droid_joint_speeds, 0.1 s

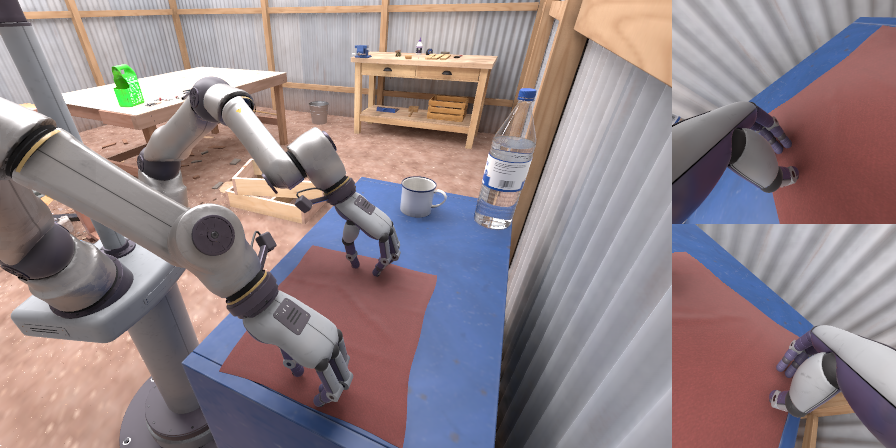R joints 9 24 110 -78 20 69, 583 -374 20, -1 0 -100, 97 -26 -1, 30, tips 16 29 137, 25 75 138, 6 75 138, -14 76 134. L joints -36 60 67 -47 37 50, 651 -121 19, -1 0 -100, -97 25 1, 30, tips 16 -28 137, 25 -74 138, 5 -75 138, -14 -76 134. Camera 658 -655 463, -11 83 -54, 99 12 -2

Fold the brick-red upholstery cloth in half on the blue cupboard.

[0.02, 0.05, -0.03, -0.05, -0.02, 0.04, 0.72, 0.000, 0.000, 0.000, 0.000, 0.000, 0.000, 0.000, 0.000, 0.000, 0.000, 0.000, 0.000, 0.01, 0.07, -0.10, 0.05, 0.02, -0.06, 0.71, 0.000, 0.000, 0.000, 0.000, 0.000, 0.000, 0.000, 0.000, 0.000, 0.000, 0.000, 0.000]
